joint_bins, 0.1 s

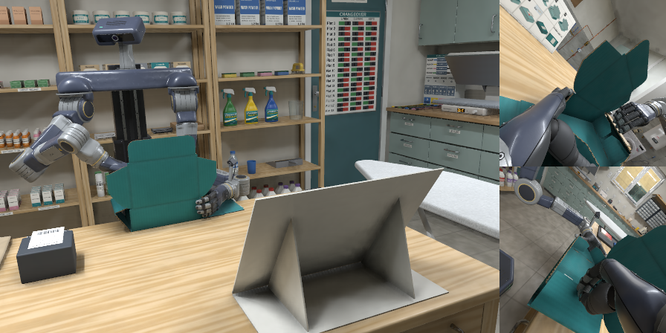R joints 37 60 -61 81 90 -87 -56, 491 -93 956, 0 8 -100, -3 100 8, 0, tips 14 49 120, 21 59 125, 4 61 124, -13 62 123, -29 65 111. L joints -7 14 35 74 83 -85 -4, 493 108 918, -10 -99 1, -99 10 0, 96, tips 16 36 106, 21 -130 107, 4 -130 108, -12 -130 104, -29 -120 88. Torso joints 578. Base. Camera 1774 -190 1347, -90 36 -25, 38 92 -3

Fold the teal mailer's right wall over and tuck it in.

132 126 130 128 131 127 124 190 129 126 128 127 133 128 128 133 128 128 128 128 129 130 127 129 128 128 127 129 126 125 255 128 128 128 128 128 128 128 128 128 128 128 128 128 128 128 128 128 128 128
